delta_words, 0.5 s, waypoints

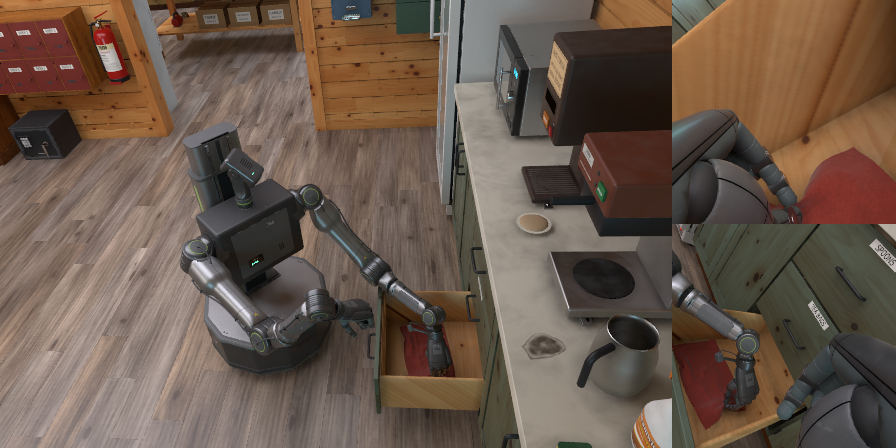R -47 1284 1038, 12 99 -3, 82 -8 56, 17, tips 18 31 148, 18 80 149, 8 52 89, -12 48 78, -25 47 71. L 223 1764 1173, 0 100 -2, -4 2 100, 0, tips 19 -48 146, 21 -65 147, 8 -53 75, -12 -51 67, -26 -50 61. Camera 1947, -6 63 78, 100 10 0

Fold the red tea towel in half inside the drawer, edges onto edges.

R right 0 open 1t500500500i500501500m500500500r500500499l500500500 L left 1 up 9 near 4 tipaway 0t501485494i502515494m500500500r500500500l500500500
